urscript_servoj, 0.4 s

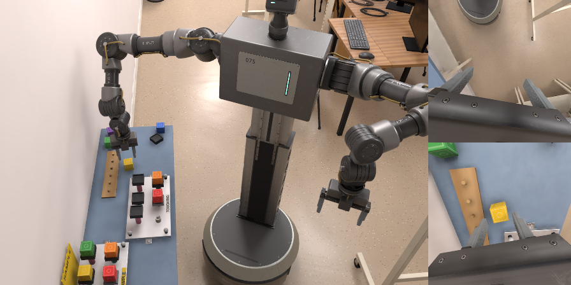R joints 50 81 -101 103 -42 -15 69, 271 -554 75, 0 0 -100, -59 80 0, 54. L joints 121 48 -125 117 -71 13 155, 464 351 372, 0 0 -100, 0 100 0, 110. Torso joints 930. Base. Camera 1271 253 1359, -67 -26 -70, -38 93 2
servoj([0.8784, 1.4168, -1.7584, 1.7939, -0.7268, -0.2643, 1.2027]) # right
rq_move(129) # right
servoj([2.1167, 0.8322, -2.1859, 2.0426, -1.2366, 0.2321, 2.7084]) # left
rq_move(0) # left
set_torso([0.930])
set_base([0.000, 0.000, 0.0000])

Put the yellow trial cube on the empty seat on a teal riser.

servoj([0.8604, 1.3995, -1.7644, 1.7721, -0.7020, -0.2648, 1.1962]) # right
set_base([0.000, 0.000, 0.0001])
